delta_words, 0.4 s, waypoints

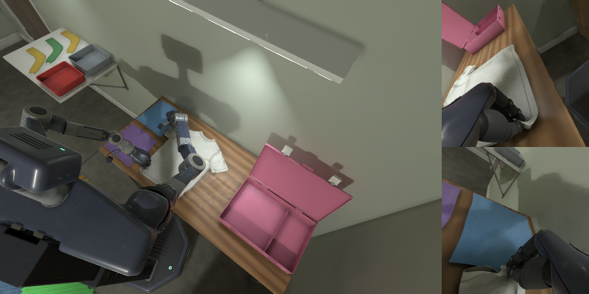R -239 1106 776, -6 100 8, -48 -10 87, 0, tips 14 42 125, 22 52 126, 4 51 126, -13 47 121, -27 49 109. L -369 1137 503, 3 100 -1, -91 3 41, 0, tips 13 -40 125, 23 -50 125, 2 -50 126, -12 -47 122, -27 -49 109. Base. Camera 1161, 5 87 49, 100 -6 0

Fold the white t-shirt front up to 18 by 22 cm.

R right 26 up 27 near 19 tipaway 3 tipleft 5t505537480i497478490m500490495r500501500l500501500 L right 6 up 23 near 13 tipaway 3 tipleft 5t506461480i496520490m503511494r500500500l500500500
